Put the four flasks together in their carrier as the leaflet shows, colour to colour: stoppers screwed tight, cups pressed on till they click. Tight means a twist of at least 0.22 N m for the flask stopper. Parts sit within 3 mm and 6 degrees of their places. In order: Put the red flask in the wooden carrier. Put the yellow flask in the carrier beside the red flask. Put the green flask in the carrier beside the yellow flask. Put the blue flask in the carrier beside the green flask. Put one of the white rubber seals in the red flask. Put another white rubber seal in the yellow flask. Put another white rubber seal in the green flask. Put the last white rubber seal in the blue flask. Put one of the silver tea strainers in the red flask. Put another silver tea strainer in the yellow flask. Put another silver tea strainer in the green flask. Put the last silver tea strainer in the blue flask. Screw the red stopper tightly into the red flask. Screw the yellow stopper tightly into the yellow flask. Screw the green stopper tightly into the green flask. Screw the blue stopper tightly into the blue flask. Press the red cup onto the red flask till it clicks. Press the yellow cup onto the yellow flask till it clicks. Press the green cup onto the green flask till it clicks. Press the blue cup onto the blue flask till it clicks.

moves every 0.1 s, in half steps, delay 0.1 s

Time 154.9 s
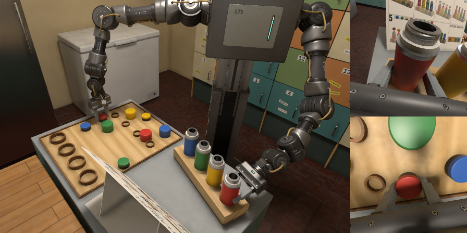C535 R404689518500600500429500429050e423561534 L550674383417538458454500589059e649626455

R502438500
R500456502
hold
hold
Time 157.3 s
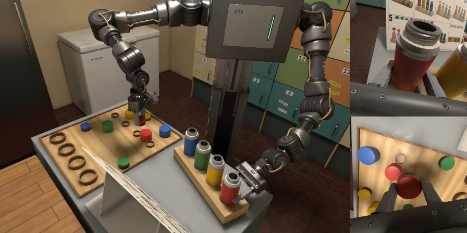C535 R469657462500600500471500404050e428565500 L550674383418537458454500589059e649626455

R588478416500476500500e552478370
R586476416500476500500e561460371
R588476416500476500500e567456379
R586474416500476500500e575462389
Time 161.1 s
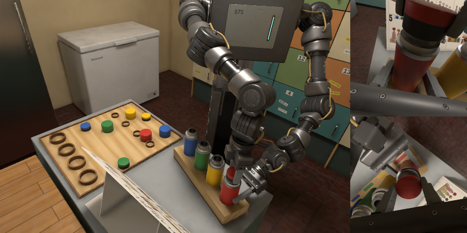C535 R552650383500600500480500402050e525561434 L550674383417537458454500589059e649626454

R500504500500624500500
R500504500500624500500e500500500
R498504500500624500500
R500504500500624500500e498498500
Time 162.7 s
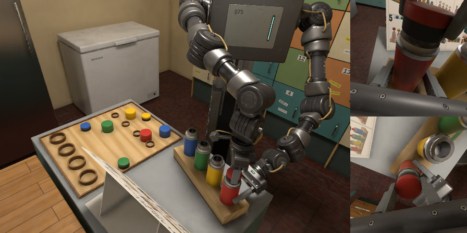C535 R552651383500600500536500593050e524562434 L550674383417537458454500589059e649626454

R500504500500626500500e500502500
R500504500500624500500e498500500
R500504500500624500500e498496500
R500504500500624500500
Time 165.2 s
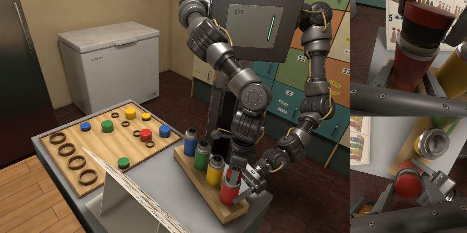C535 R552651384500600500511500599061e525555433 L550674383417537458454500589059e649626454

R500500500500384500500e500500500
R500500500500382500500e502500498
R500500500500382500500e500504498
R498500498500384500500e500500502
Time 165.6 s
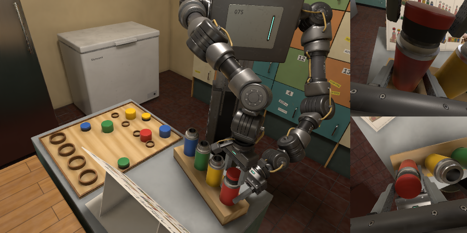C535 R552651384500600500437500578061e525555433 L550674383417537458454500589059e649626454

R500500500500384500500e500502500
R500500500500382500500e500502500
R500498500500382500500e500500500
R500500500500384500500e500502500
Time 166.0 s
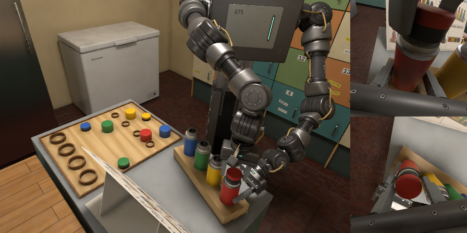C535 R552651383500600500401500511061e525555433 L550674383417537458454500589059e649626454

R500500500500382500500e500500500
R500500500500382500500e500498500
R500498500500388500500e500498498
R500500500500426500500
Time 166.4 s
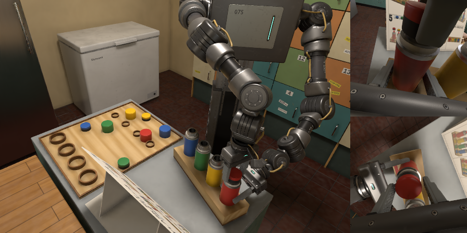C535 R552651383500600500422500437061e525555433 L550674383417537458454500589059e649626454

R500500500500468500500
R500500500
R500500500500500500460
R500500500500500500460
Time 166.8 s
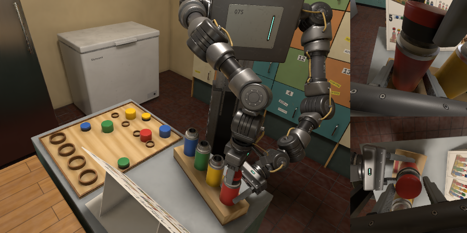C535 R552651383500600500439500421061e525555433 L550674383417537458454500589059e649626454

R500500500500500500460
R500500500500500500490
R500500500500508500490
R500500500500546500490
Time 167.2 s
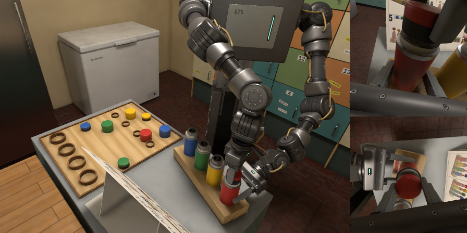C535 R552651383500600500439500421050e525555433 L550674383417537458454500589059e649626454

R500500500500590500500
R500500500500618500500
R500500500500622500500
R500500500500622500500
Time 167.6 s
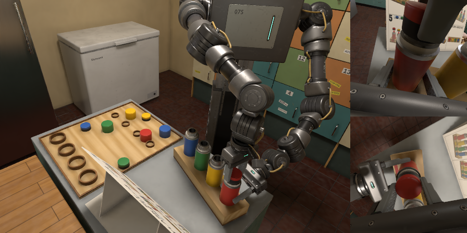C535 R552651383500600500405500469050e525559434 L550674383417537458455500589059e649626454

R500500500498622500500
R500500500498622500500e496514500
R500500500500622500500e500502502
R500500500500624500500e502498500
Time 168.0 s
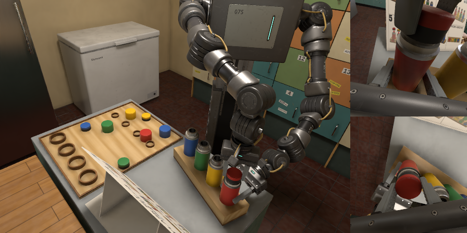C535 R552651383500600500412500548050e525562434 L550674383417537458455500589059e649626454

R500500500500624500500e498496500
R500500500500624500500
R500500500500622500500e500502500
R500500500500624500500e500500500
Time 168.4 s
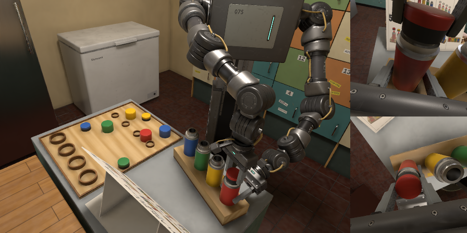C535 R552651383500600500477500597050e525563434 L550674383417537458455500589059e649626454

R500500500500624500500e498496500
R500500500500624500500e500498498
R500500500500622500500
R500500500500622500500e502502498
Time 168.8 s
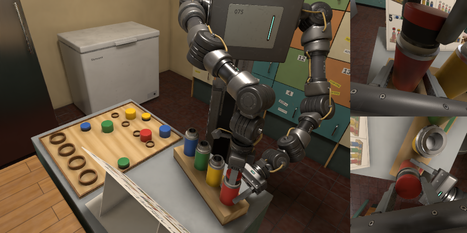C535 R552652383500600500556500583050e525562434 L550674383417537458455500589059e649626454

R500500500500624500500e502500498
R500500500500624500500e502498498
R500500500500624500500e500500498
R500500500500624500500
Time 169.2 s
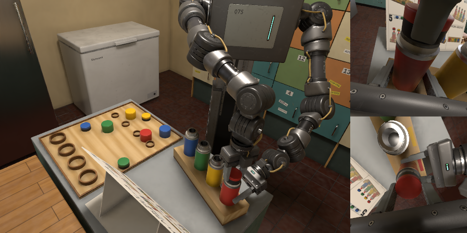C535 R552652383500600500599500515050e525563434 L550674383417537458455500589059e649626454

R500500500500616500500
R500500500500578500500
R500500500500534500500
hold
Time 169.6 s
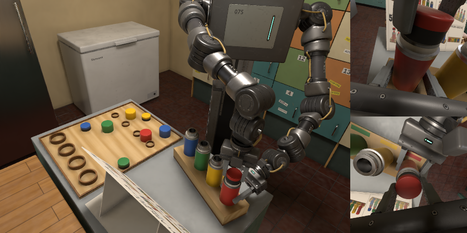C535 R552652383500600500588500453050e525565434 L550674383417537458455500589059e649626454

hold
R500500500500500500514
R500500500500500500511
hold
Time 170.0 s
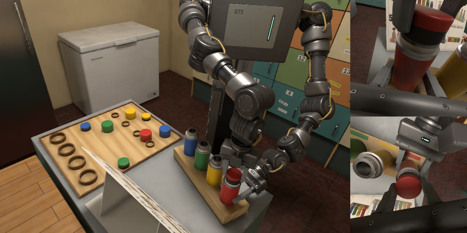C535 R552652383500600500588500452058e525565434 L550674383417537458455500589059e649626454

hold
R500500502500492500500
R500500500500454500500
R500500500500412500500
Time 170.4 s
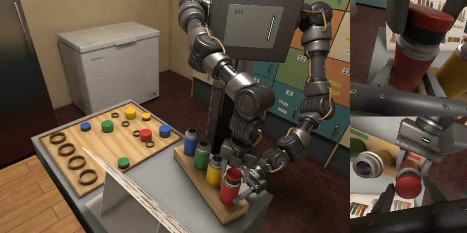C535 R552652383500600500592500461061e525564434 L550674383417537458454500589059e649626454

R500498500500384500500e498476496
R500498500500378500500
R500498500500378500500
R500500502500378500500
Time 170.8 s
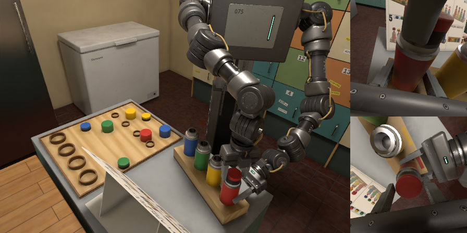C535 R552652383500600500593500538061e525560434 L550674383417537458455500589059e649625454

R500500500500376500500e502470496
R500500500500378500500
R500500500500378500500e502484500
R500498500500378500500e500496500
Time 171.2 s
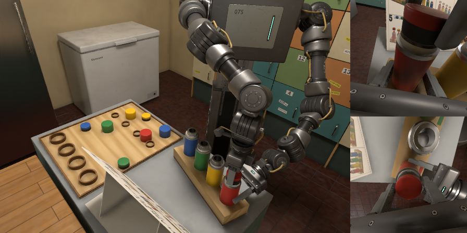C535 R552652383500600500535500594061e525555433 L550674383417537458454500589059e649626454

R500500500500378500500e502502498
R500500500500378500500e500500502
R500500500500376500500e500498502
R500500500500376500500e500500502
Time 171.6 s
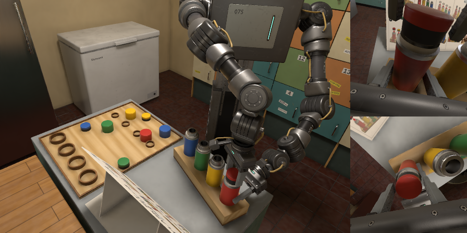C535 R552652383500600500455500589061e525555433 L550674383417537458454500589059e649626454

R500500500500378500500e500500502
R500500500500378500500e500498502
R500500500500378500500e500500502
R500500500500378500500e500504500
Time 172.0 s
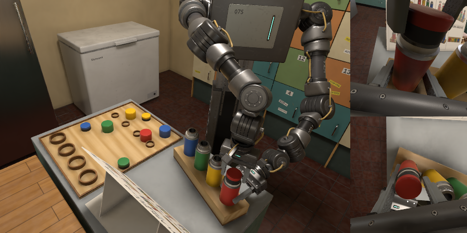C535 R552652383500600500404500528061e525555433 L550674383417537458454500589059e649626454

R500500500500378500500e498504502
R500500500500378500500e500502500
R500498500500378500500e500494500
R500500502500384500500e498498498
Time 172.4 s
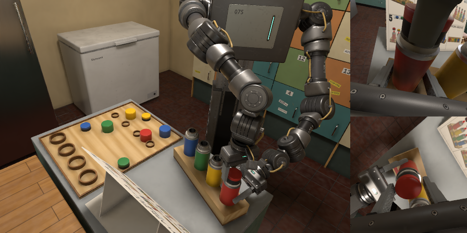C535 R552652383500600500414500449061e525555433 L550674383417537458454500589059e649626454

R500500500500422500500
hold
R500500500500494500500
R500500500500500500460
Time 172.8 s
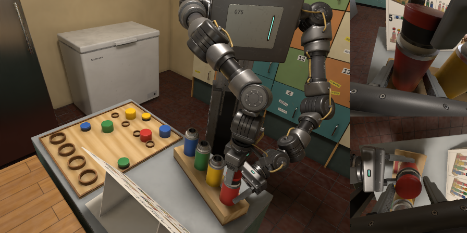C535 R552652383500600500437500423061e525555433 L550674383417537458454500589059e649626454

R500500500500500500460
R500498500500500500460
R500500500500500500460
R500500500500508500490
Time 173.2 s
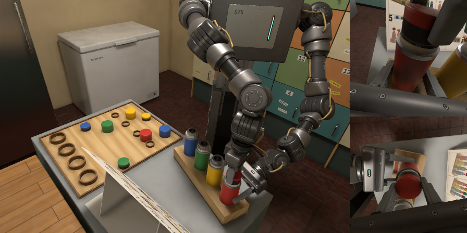C535 R552652383500600500437500422050e525555433 L550674383417537458454500589059e649626454

R500500500500546500490
R500500500500590500490
R500500500500616500500
R500500500500622500500
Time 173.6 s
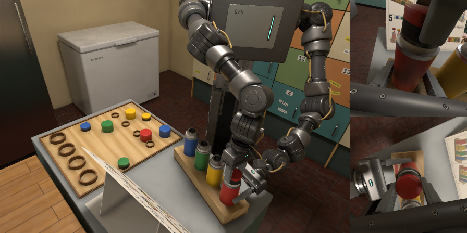C535 R552652383500600500408500461050e525558434 L550674383417537458455500589059e649626454

R500500500498622500500
R500500500498624500500
R500500500500624500500e500512504
R500500500500624500500e502504502
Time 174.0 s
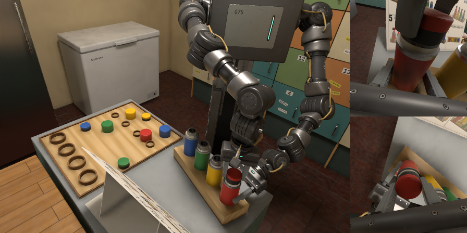C535 R552652383500600500409500542050e525563434 L550674383417537458455500589059e649626454

R500500500500622500500e500498500
R500500500500622500500e498500502
R500500500500624500500e500498500
R500500500500624500500e500498500
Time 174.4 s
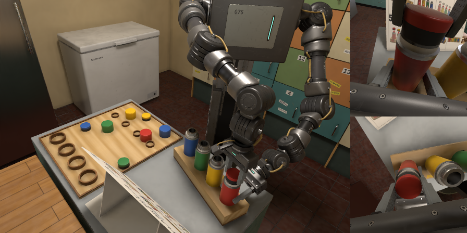C535 R552652383500600500469500595050e525563434 L550674383417537458455500589059e649626454

R500500500500624500500
R500500500500624500500e500504500
R500500500500624500500e498500500
R500500500500624500500e500498498
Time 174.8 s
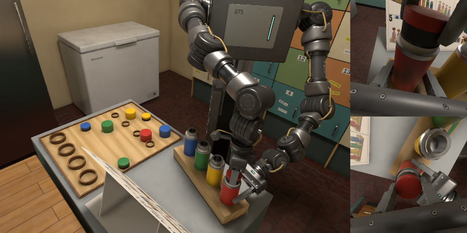C535 R552652383500600500540500592050e525563434 L550674383417537458455500589059e649626454

R500500500500622500500e498500500
R500500500500624500500e498500500
R500500500500624500500e500498498
R500500500500624500500
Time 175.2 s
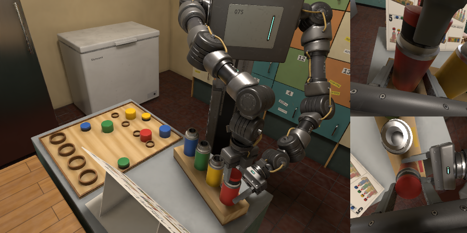C535 R552652383500600500597500523050e525563434 L550674383417537458455500589059e649626454

R500500500500624500500e502510500
R500500500500616500500
R500500500500578500500
hold
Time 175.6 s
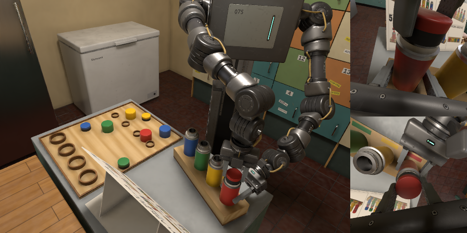C535 R552652383500600500588500452050e525565434 L550674383417537458455500589059e649626454

hold
R500500500500500500500
hold
R500500500500500500514
R500500500500500500511
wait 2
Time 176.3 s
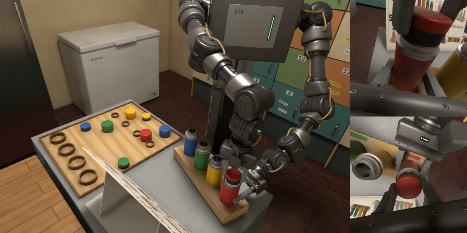C535 R552652383500600500586500450061e525565434 L550674383417537458455500589059e649626454

hold
hold
R500500500500476500500
R500500500500436500500
R500500500500402500500
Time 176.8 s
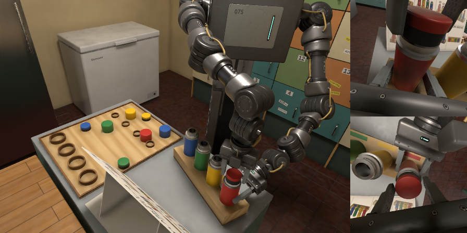C535 R552652383500600500591500458061e525565434 L550674383417537458454500589059e649626454

R500500500500386500500e496476498
R500500502500384500500
R500498500500382500500
R500498500500384500500
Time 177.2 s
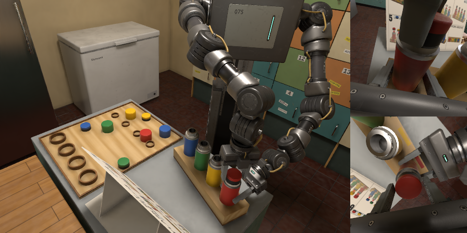C535 R552652383500600500595500531061e525560434 L550674383417537458454500589059e649626454

R500498500500384500500
R500500500500386500500
R500500500500384500500
R500500500500384500500e500492502
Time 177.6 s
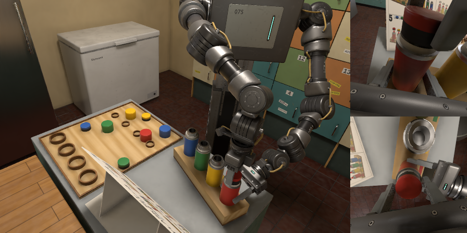C535 R552652383500600500545500589061e525556433 L550674383417537458454500589059e649626454

R500500500500384500500
R500502500500386500500e500504500
R500500500500384500500e500500502
R500500502500384500500e496504500
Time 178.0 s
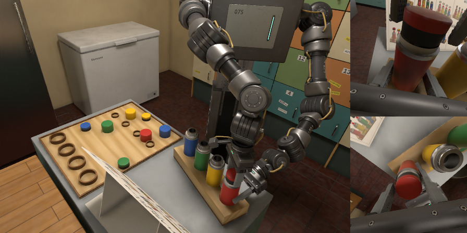C535 R552652383500600500470500595061e525556433 L550674383417537458454500589059e649626454

R500498500500384500500e500502500
R500500500500384500500
R502500500500384500500e502496500
R500500500500384500500e500502500
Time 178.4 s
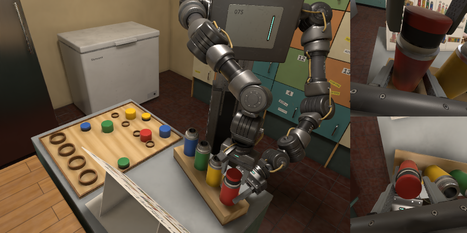C535 R552652383500600500411500546061e525555433 L550674383417537458454500589059e649626454

R500500500500384500500e498506500
R498500500500384500500e496500502
R500500500500384500500e500496500
R500498500500382500500e498498500
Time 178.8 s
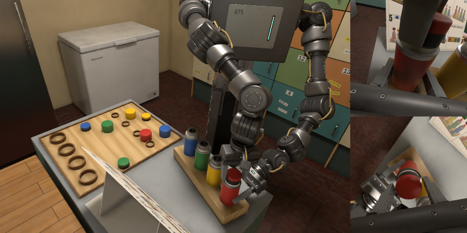C535 R552652383500600500404500471061e525556433 L550674383417537458454500589059e649626454

R500498500500382500500e498500500
R500500500500406500500
R500500500500450500500
R502500500500484500500
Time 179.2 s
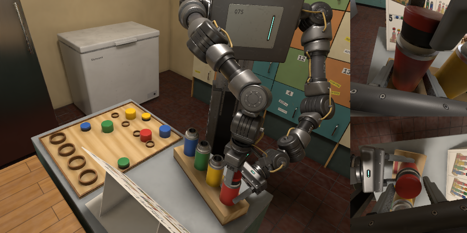C535 R552652383500600500445500416061e525555433 L550674383417537458454500589059e649626454

hold
R500500500500500500460
R498500500500500500460
R498500500500500500460
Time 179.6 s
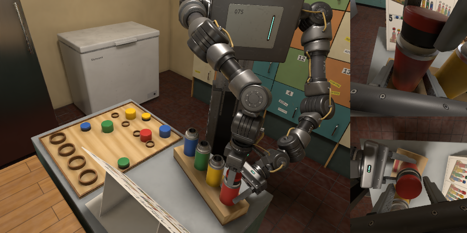C535 R552652383500600500448500415057e525555433 L550674383417537458454500589059e649626454

R500500500500500500460
R500500500500502500490
R500500500500500500490
R500500500500500500490
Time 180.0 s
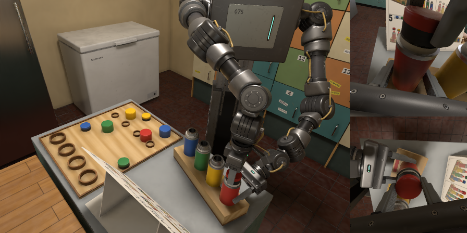C535 R552652383500600500447500415050e525555433 L550674383417537458454500589059e649626454

hold
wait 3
R500500500500546500500
R500500500500592500500
R500500500500622500500
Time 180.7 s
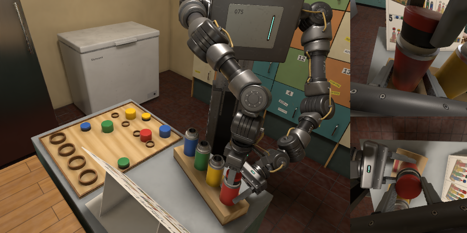C535 R552652383499600500433500425050e525557433 L550674383417537458455500589059e649626454

R500500500500624500500
R500500500500622500500
R500500500500622500500
R500500500500622500500e498514504
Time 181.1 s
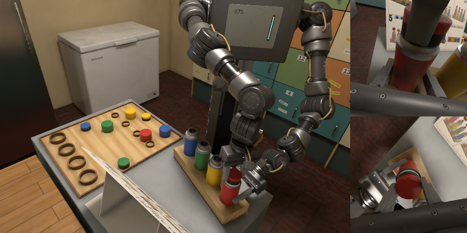C535 R552652383499600500400499499050e526562434 L550674383417537458455500589059e649626454

R500500500498622500500
R500500500498624500500e494500500
R500500500500624500500
R500500500500624500500e502494500
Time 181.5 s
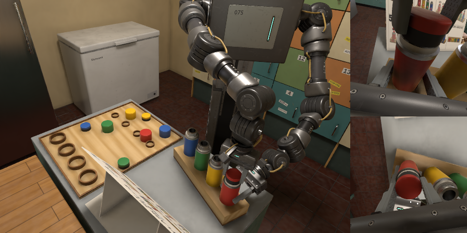C535 R552652383500600500431500573050e526563434 L550674383417537458455500589059e649625454

R502500500500622500500
R500500500498622500500e494496496
R500500500498624500500e494500498
R500500500500624500500e500498500
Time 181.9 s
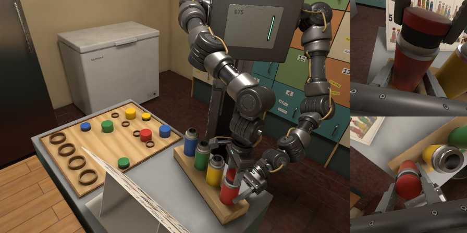C535 R552653383500600500507500600050e525563434 L550674383417537458455500589059e649626454

R500500500500626500500e500498500
R500500500500624500500
R500500500500624500500e496498500
R500500500500624500500
